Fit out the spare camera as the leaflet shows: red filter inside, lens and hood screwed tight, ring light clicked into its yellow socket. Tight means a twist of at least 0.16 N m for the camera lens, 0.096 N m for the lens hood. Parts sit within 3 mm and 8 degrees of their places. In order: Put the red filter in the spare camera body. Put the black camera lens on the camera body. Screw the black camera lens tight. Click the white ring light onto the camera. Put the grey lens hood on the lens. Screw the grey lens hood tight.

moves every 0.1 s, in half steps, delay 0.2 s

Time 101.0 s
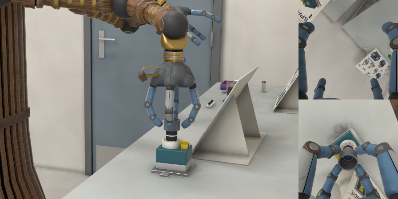C512 R519590610500600500507500600055t500462679i537500679m500537678r463500679e478505705 L554542780576564486438577514195t500610679i610500679m500390679r390500679e473529885

R498500498500410500500
R498500498500410498500
R498500498500408498500e498516498
R496500499500408500500
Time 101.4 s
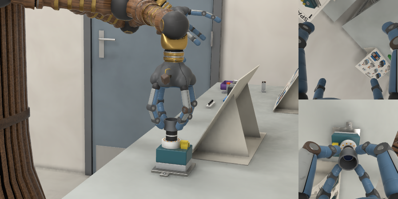C512 R519590610500600500441500581055t500462679i537500679m500537678r463500679e478506705 L554542780576564486438577514195t500610679i610500679m500390679r390500679e473529885

R496498499500410500500
R498498498500410500500
R498500498500410500500
R498500498500410500500e499516494
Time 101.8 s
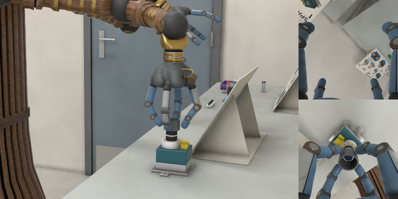C512 R519590610500600500402500522055t500462679i537500679m500537678r463500679e477509705 L554542780576564486438577514195t500610679i610500679m500390679r390500679e473529885

R498498498500410500500e497528495
R498498498500410500500
R496500499502410500500e496522493
R496500499502410500500
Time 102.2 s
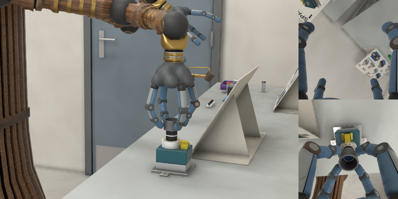C512 R519590610500600500412500453055t500462679i537500679m500537678r463500679e477512705 L554542780576564486438577514195t500610679i610500679m500390679r390500679e473529885

R498500498500410500500
R498498498500410500500e492542491
R498498498500418500500t500504501i495500500m500497501r505500500e490550490
R498502498502440500500t500509501m500491501r506500500
